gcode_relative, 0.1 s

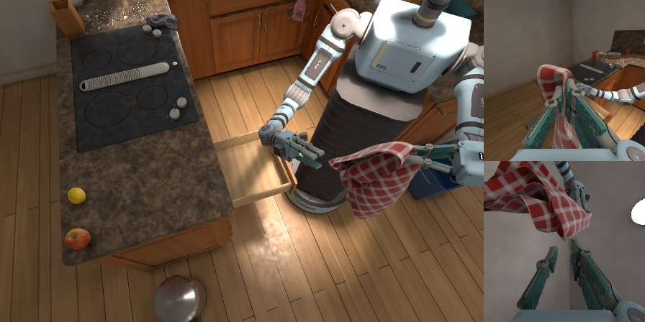R 529 -127 1296, 38 75 54, -37 -41 83, 24. L 519 47 1451, 16 -95 -26, -99 -15 -7, 3. Camera 923 -159 1970, -39 -20 -90, -45 89 0

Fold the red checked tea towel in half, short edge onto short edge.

T1 G91 G1 X-1.8 Y0.8 Z1.1 A-3.6 B0.5 C0.9 S23.9
T2 G91 G1 X0.0 Y0.0 Z0.0 A0.0 B0.0 C0.0 S0.0
